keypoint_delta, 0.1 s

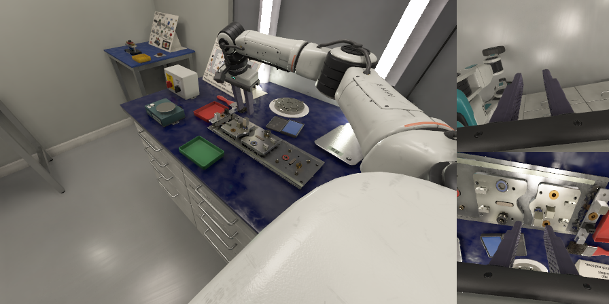R 65 367 637, 22 95 22, -69 0 72, 40. L -365 310 -40, 0 100 0, -66 0 75, 35. Base. Head -43 43. Camera 513, 0 68 73, 100 0 0

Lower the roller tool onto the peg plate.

R508479478500499498500500498 L500500500 E500500
